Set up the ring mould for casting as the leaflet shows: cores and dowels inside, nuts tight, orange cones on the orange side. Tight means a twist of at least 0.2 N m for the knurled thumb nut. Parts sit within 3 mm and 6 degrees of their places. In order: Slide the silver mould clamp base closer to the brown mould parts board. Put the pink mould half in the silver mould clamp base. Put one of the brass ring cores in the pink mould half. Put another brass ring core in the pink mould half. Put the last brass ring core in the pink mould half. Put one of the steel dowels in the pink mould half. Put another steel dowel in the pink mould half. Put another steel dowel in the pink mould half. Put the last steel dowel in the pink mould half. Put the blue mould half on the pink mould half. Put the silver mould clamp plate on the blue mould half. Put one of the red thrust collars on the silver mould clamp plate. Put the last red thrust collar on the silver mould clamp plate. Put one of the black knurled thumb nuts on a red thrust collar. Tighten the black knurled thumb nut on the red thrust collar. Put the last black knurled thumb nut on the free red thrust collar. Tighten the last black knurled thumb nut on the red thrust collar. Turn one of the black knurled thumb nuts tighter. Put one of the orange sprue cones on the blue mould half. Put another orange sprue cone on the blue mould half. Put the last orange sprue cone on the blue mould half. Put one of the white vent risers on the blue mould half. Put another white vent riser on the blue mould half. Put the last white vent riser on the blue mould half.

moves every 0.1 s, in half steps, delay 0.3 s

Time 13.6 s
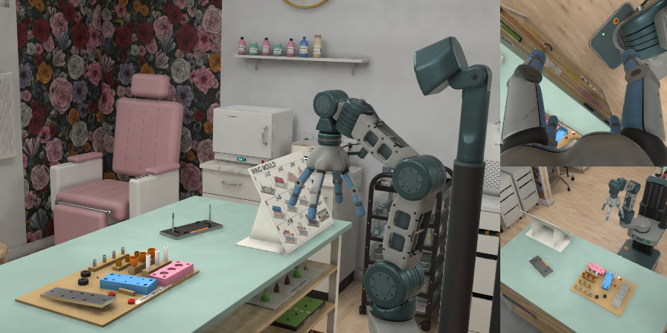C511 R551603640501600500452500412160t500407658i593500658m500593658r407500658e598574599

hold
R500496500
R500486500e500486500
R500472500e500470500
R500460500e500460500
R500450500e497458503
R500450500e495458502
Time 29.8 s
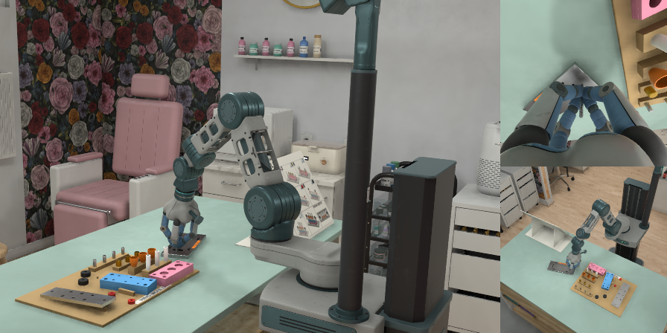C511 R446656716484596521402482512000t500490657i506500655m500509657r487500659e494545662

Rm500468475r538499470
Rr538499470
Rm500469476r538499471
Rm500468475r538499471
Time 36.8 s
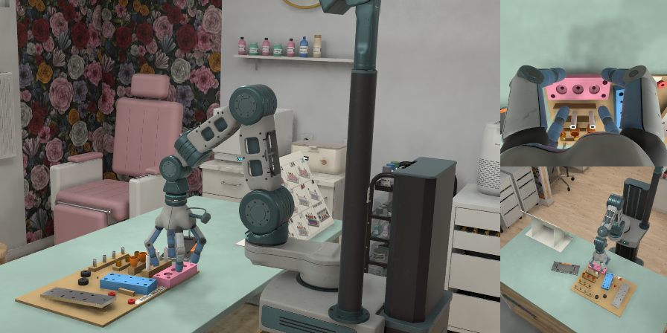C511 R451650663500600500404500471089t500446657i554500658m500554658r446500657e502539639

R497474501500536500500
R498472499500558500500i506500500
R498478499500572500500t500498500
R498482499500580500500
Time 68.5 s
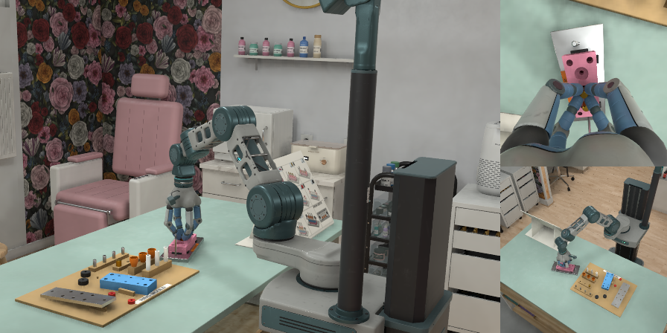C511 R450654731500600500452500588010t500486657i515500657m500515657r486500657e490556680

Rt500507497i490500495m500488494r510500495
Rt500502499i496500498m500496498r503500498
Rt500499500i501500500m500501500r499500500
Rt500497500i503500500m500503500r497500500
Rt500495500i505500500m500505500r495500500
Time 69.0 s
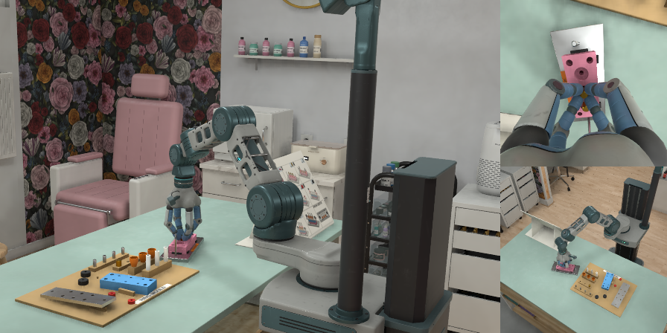C511 R450654731500600500452500588010t500485657i516500657m500515657r486500657e490556680

Rt500493500i507500500m500507500r493500500
Rt500494500i504500500m500507500r495500500
hold
R500498500t500499500m500501500
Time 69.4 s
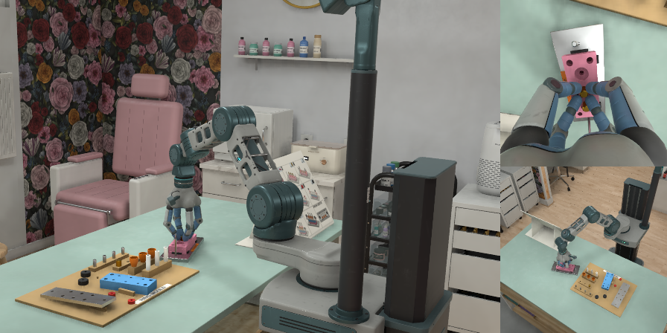C511 R450654731500600500452500588018t500481657i520500657m500519657r482500657e490556680

R501482498
R498466495t500501500m500499500
R488454481
R474452466
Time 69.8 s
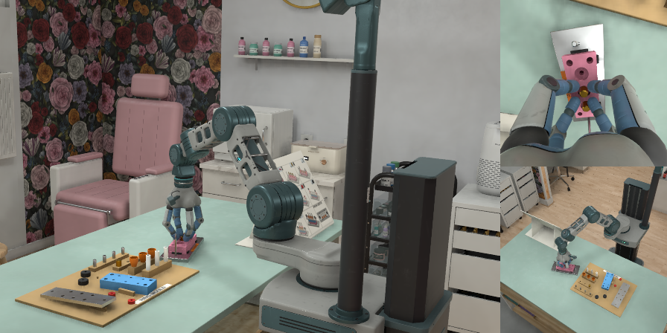C511 R450654731500600499452500588028t500477657i523500657m500524657r478500657e490556680

R459458448500498500500
R449470434
R441480427500498500500
R435486423500496500500
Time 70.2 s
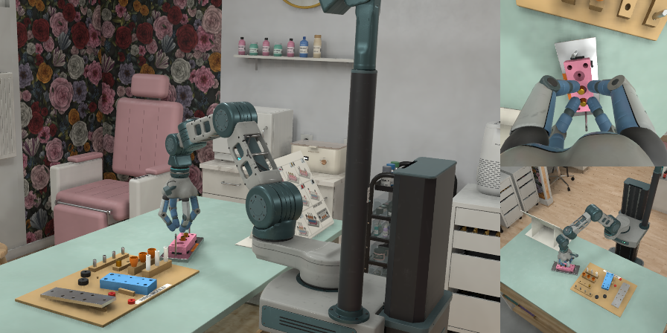C511 R446644726499600500452500588026t500478657i523500657m500523657r478500657e490553676

R435490423
R436494421500496500500
R435502419
R435508419498498499500
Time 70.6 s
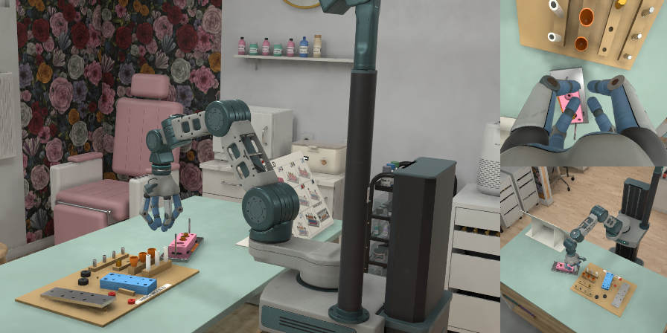C511 R433640711499600500450500587026t500478657i523500657m500523657r478500657e486551666

R439512424498498499500
R446512435500498500500
R453514446
R462518455499498502500
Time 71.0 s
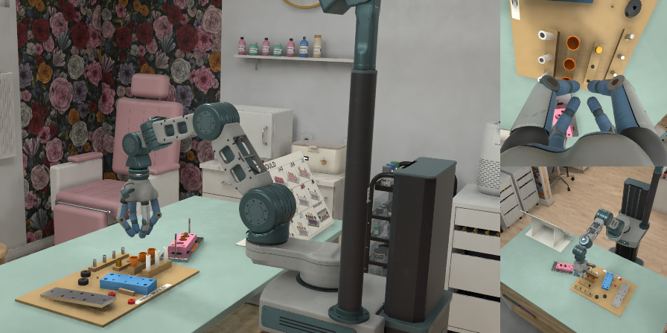C511 R419641694500600500449500586026t500478657i523500657m500523657r478500657e478552658

R475520468
R484520480
R491512490
hold
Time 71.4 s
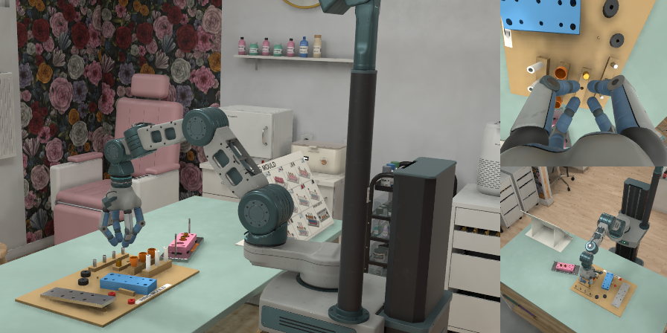C511 R410644683500600500447500585026t500478657i523500657m500523657r478500657e472555653

hold
hold
R503516499
R503534497
R503544497
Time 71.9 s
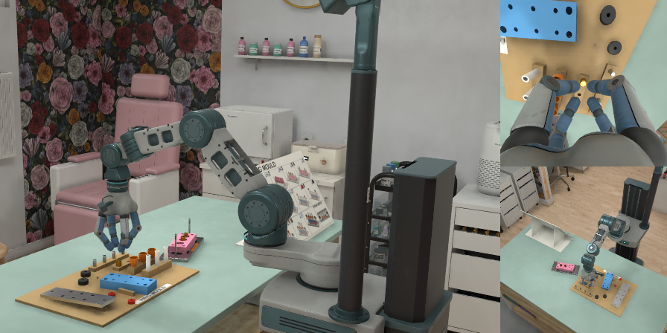C511 R408646681499600500447500585026t500478657i523500657m500523657r478500657e470556652

R501542498
R501534498
R503524499
hold
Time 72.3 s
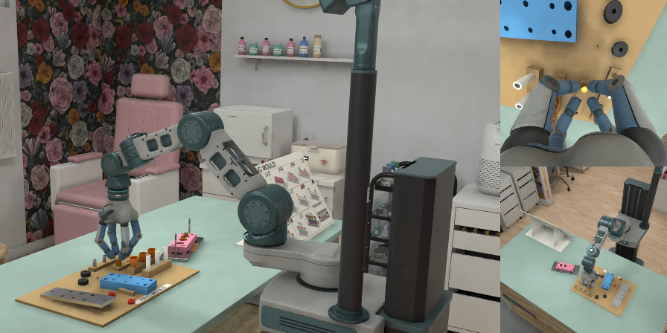C511 R409653680500600499447500585026t500478657i523500657m500523657r478500657e469558652

R500502500
hold
hold
R500500500t500505500i496500500m500495500r504500500
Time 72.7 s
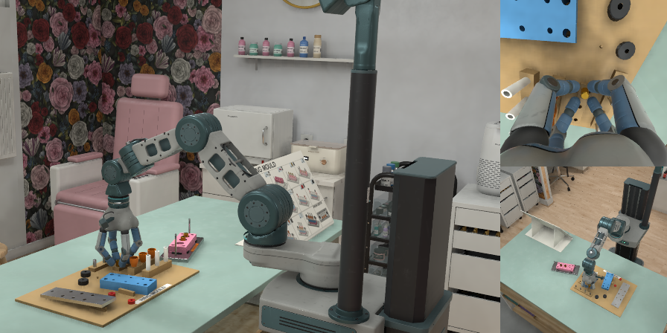C511 R409657680499600499447500585026t500478657i523500657m500523657r478500657e468559653

hold
Rt500505500i496500500m500495500r504500500
Rt500505500i496500500m500495500r504500500
Rt500505500i496500500m500495500r504500500
Rt500505500i496500500m500499500r504500500
Rt500500499i501500500m500500499r504500500
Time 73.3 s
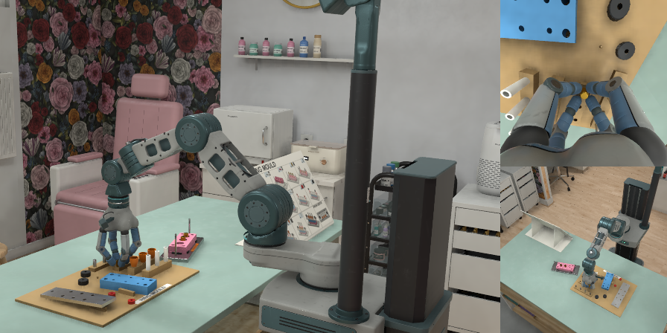C511 R409658680499600499447500585016t500483657i519500657m500518657r482500657e467559653

Rt500503499i497500499m500495498r502500499
Rt500507497i491500496m500489495r507500496
Rt500509496i488500494m500486494r510500494
hold
hold
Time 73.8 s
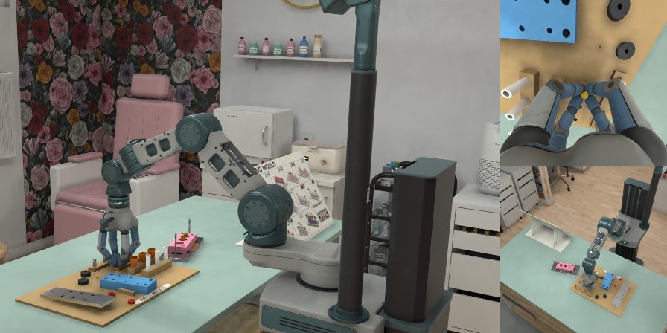C511 R409657680499600499447500585012t500486658i517500658m500517658r485500658e468559653

R500486500i490500495
R501470503
R512460515
R526456530e523482501
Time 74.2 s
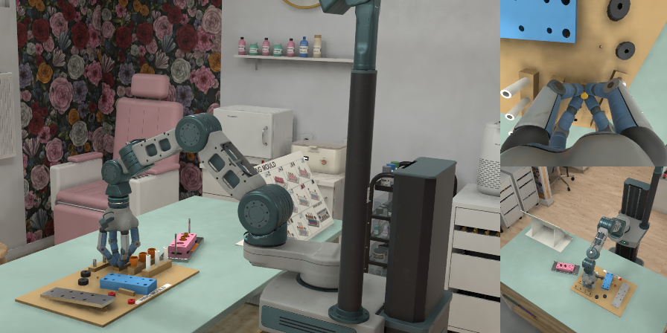C511 R409657680499600499447500585011t500487658i516500657m500516658r486500657e467559653

R543454548
R555454557501502498500
R563456568t500508496i488500494m500486493r510500495
R566460573500504500500t500509495r511500494
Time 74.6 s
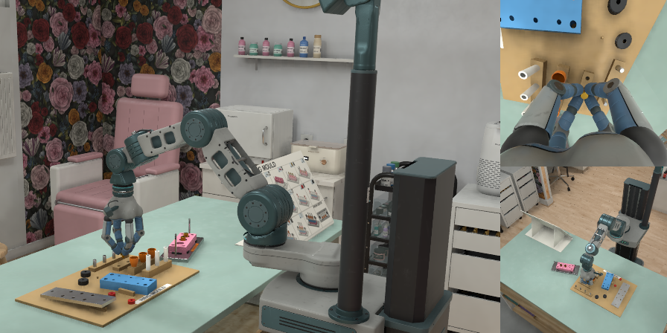C511 R413649684499600499447500585010t500487658i516500657m500516658r486500657e471556653

R568466574500504500500i487500493m500485492r512500494
R573474576m500484492
R575486578499504497500
R572500580t500510495i486500493r513500493
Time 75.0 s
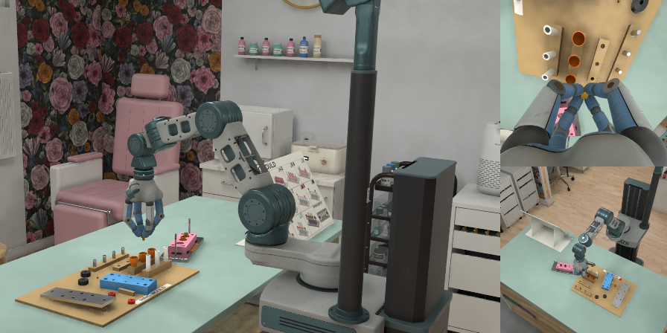C511 R426640699499600500449500586010t500487657i516500657m500516658r486500657e480551657

R561520569500504500500m500483491
R551536555
R534542537
R520542522r513501493
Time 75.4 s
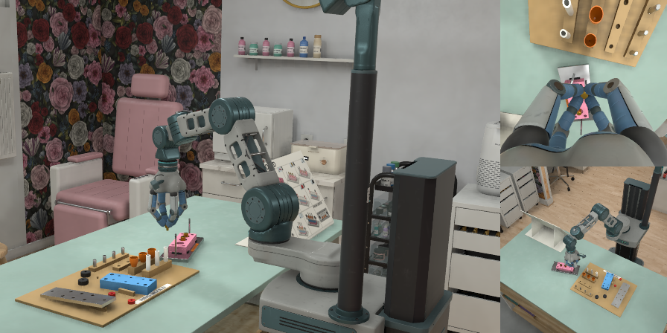C511 R440638713500600499451500587010t500487657i515500657m500516658r486500657e488549665

R511534510
R507524504
R503512503
hold
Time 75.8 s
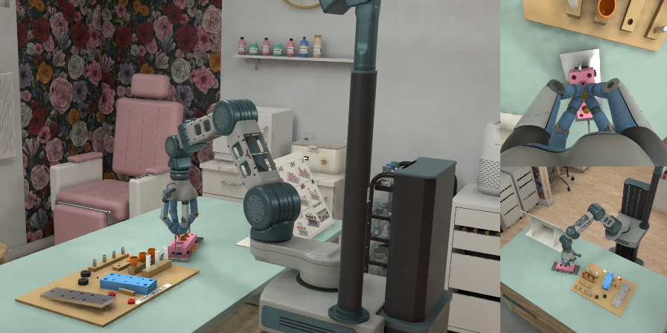C511 R448647722500600499452500588010t500487657i515500657m500516658r486500657e490551671

hold
hold
R498500499
R497504497
R499506497
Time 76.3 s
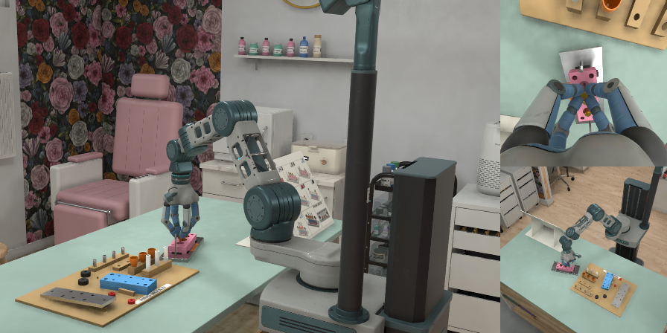C511 R449649723500600500452500588010t500487657i515500657m500516658r486500657e490552673

R499508497t500509495i486501492r513501493
R500508500i486501492r513501493
R500510500i486501493r513501493
R500510500i486501493r513501493
R500510500i486501493r513501493
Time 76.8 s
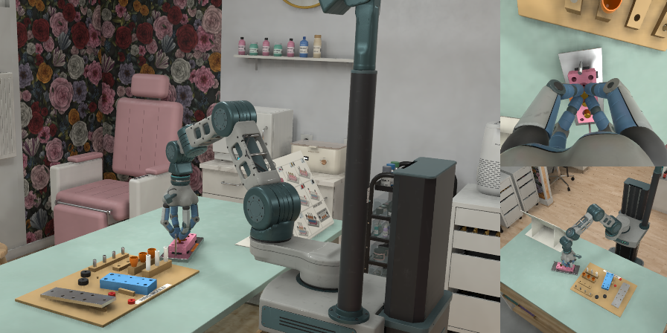C511 R448650722500600500452500588010t500487657i515500657m500516658r486500657e490552673

R500508500i486501493r513501493
R500508500i486501493r513501493
R498510499t500509496i486502493r513502493
Ri486502493r513502493
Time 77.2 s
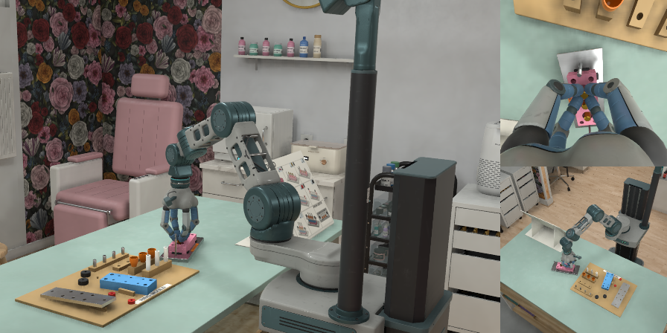C511 R448652722500600500452500588010t500487657i515500657m500516658r486500657e489553673

Ri486502493r513502493
Ri486502492m501482490r513502493
Rt500506497i490502495m501487494r509502496
Rt500505498i492501496m500489495r507501497
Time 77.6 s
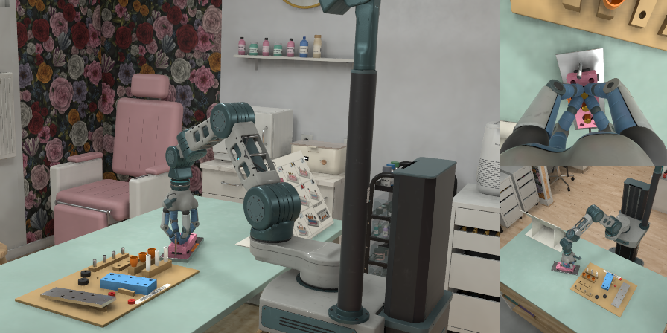C511 R448654722500600500452500588010t500487657i515500657m500516658r486500657e489553674

Rt500502499i497500499m500496498r503500499
Rt500499500i501500500m500501500r499500500
Rt500497500i503500500m500503500r497500500
Rt500495500i505500500m500505500r495500500
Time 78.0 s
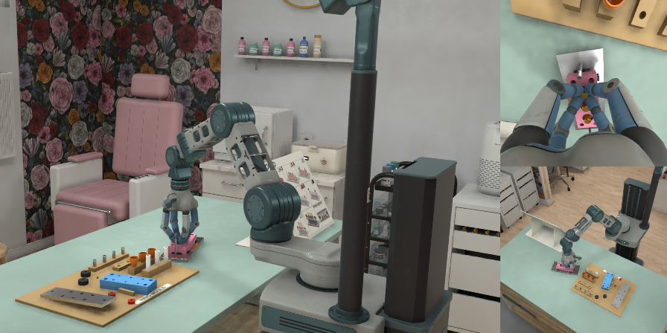C511 R448654722500600500452500588011t500487657i516500657m500517658r485500657e489553674

Rt500491500i507500500m500506499r492500500
R502500501t500494500i504500500r494500500
Rm500501499r498500500
R502496501
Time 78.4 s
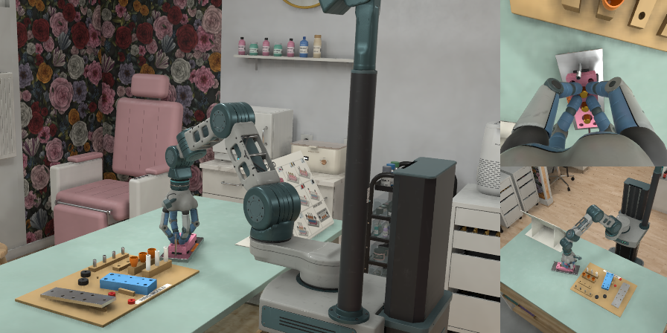C511 R448654722500600500452500588019t500482658i520500657m500520658r481500657e489553674

R502482501m500499500
R498462499
R485446495500504500500
R468438487500508500500
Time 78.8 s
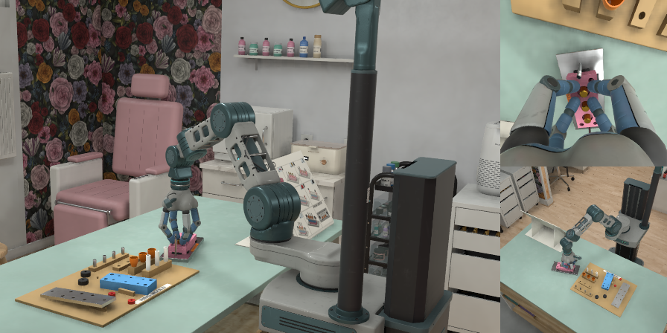C511 R448653722500600500452500588026t500477658i523500657m500523657r478500657e489553673

R443446476500516500500
R422460469500526500500
R404478465501532498500
R398494463500536500500
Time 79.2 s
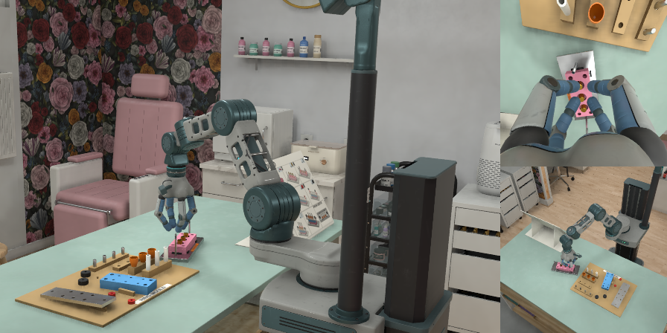C511 R444642720499600500456500590026t500477658i523500657m500523657r478500657e490551670

R401508462500534500500
R409516463500530500500
R424522468499524502500
R439526475499518502500
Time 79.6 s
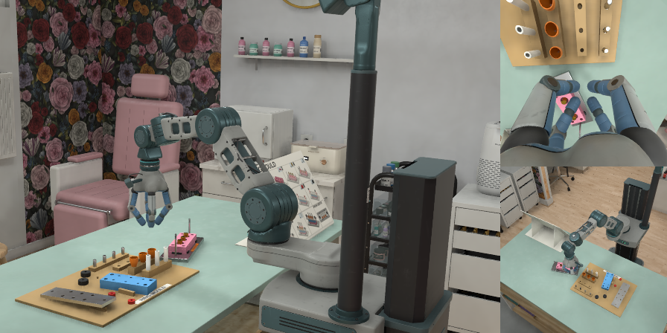C511 R424638713500600500479500598026t500477658i523500657m500523657r478500657e479556668

R461526484501512503500
R476526490
R489516494
R496504499500500500500
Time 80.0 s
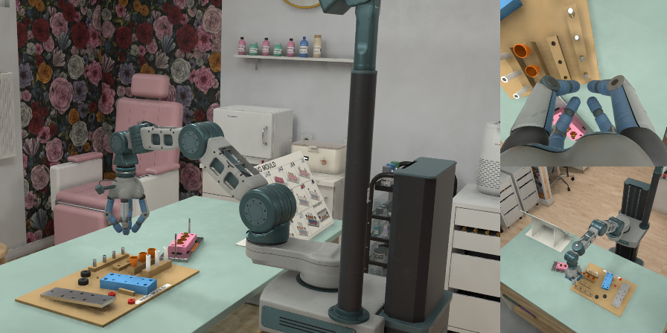C511 R409642707500600500495500600026t500477658i523500657m500523657r478500657e468567667

hold
hold
hold
R500518500
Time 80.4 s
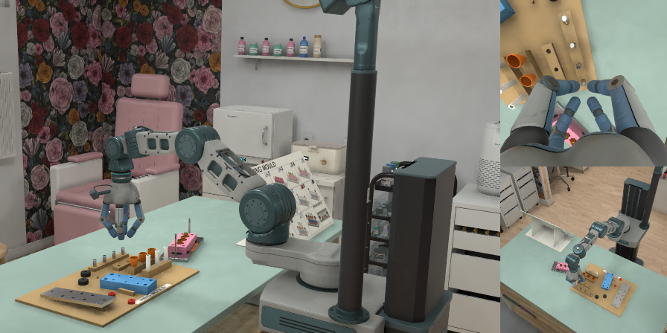C511 R406645706500600500496500600026t500477658i523500657m500523657r478500657e466569666

R498536499
R498546499
R500542500
R503536499
R500526500
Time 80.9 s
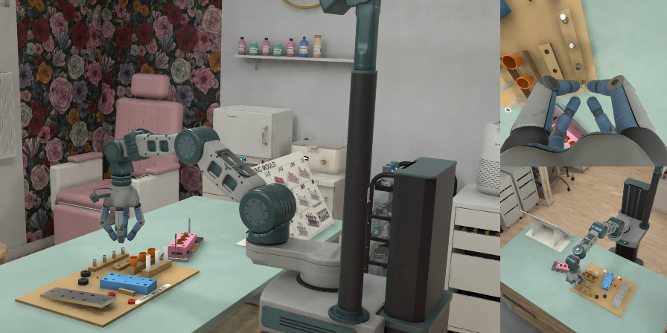C511 R406648706500600500496500600026t500477658i523500657m500523657r478500657e465570667

R500514500
hold
hold
hold
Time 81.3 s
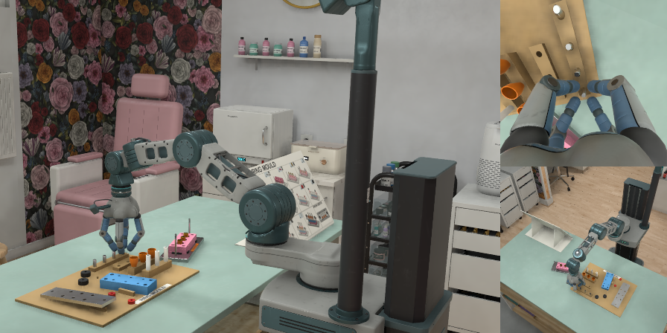C511 R406657706500600500496500600026t500477658i523500657m500523657r478500657e464573667

Rt500505500i495500500m500495500r504500500
hold
Rt500505500i495500500m500495500r504500500
Rt500505500i495500500m500495500r504500500
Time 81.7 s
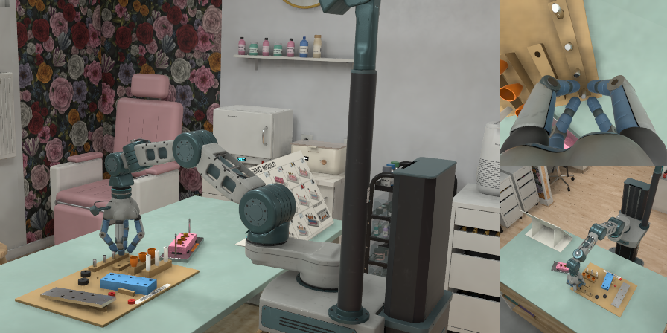C511 R406657706500600500496500600026t500477658i523500657m500523657r478500657e464573667

Rt500505500i495500500m500495500r504500500
Rt500505500i495500500m500495500r504500500
Rt500505500i495500500m500495500r504500500
Rt500502500i495500500m500499500r505500500
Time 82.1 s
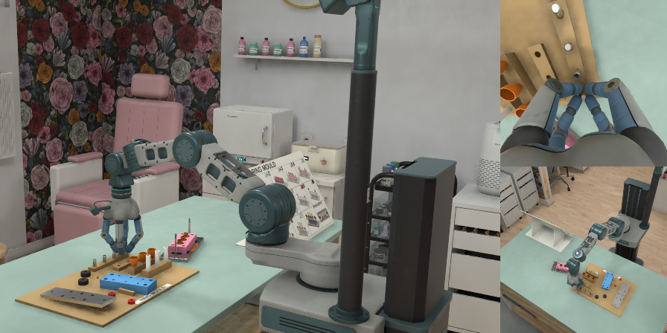C511 R406657706500600500496500600012t500485658i516500658m500516657r483500657e464573667

Rt500500499i494500500m500500499r499500500
Rt500505497i494500496m500493496r505500497
Rt500509495i489500493m500487493r511500493
Rt500509496m500487494r512500494
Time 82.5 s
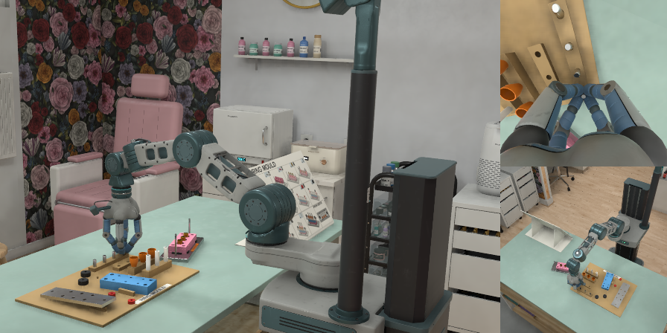C511 R406657706500600500496500600007t500488658i512500658m500514658r486500658e464573667

hold
R500496500
R500484500r512500494
R502470501i490500494m500487494
R515462512t500508496i489500494
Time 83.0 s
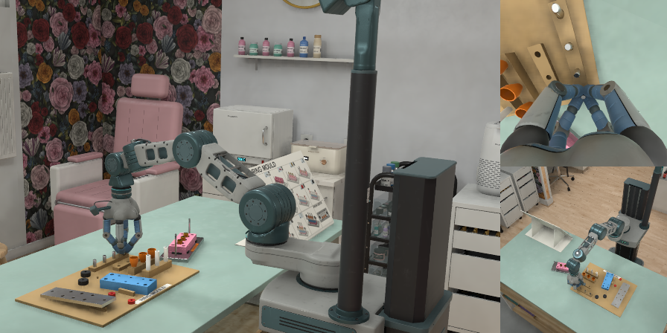C511 R406657706500600500496500600005t500489657i511500657m500513657r486500657e464573667

R530460523m499487493
R550462540500502500500t500509496m499486493r513500494
R563466549500502500500i488500493r513500493
R575472559500504500500m499486492
